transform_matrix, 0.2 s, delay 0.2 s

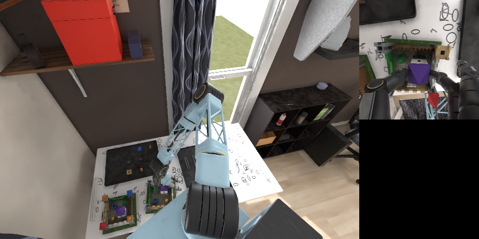R 420 -34 117, -2 -1 -100, -55 -83 2, 46, tips 0 -37 175, 30 99 175, 0 33 178, -30 108 171. Base. Camera 4 153 1233, 55 -43 -72, -62 -79 0
matrix: 0.832 -0.554 -0.020 0.420 -0.554 -0.832 -0.005 -0.034 -0.013 0.015 -1.000 0.117; gripper: 0.046; thumb: 0.000 -0.037 0.175; index: 0.030 0.099 0.175; middle: 0.000 0.033 0.178; ring: -0.030 0.108 0.171
base: 0.000 0.000 0.000

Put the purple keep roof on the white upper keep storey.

matrix: 0.832 -0.554 -0.019 0.421 -0.554 -0.832 -0.005 -0.033 -0.013 0.015 -1.000 0.111; gripper: 0.031; thumb: 0.000 -0.023 0.172; middle: 0.000 0.010 0.171
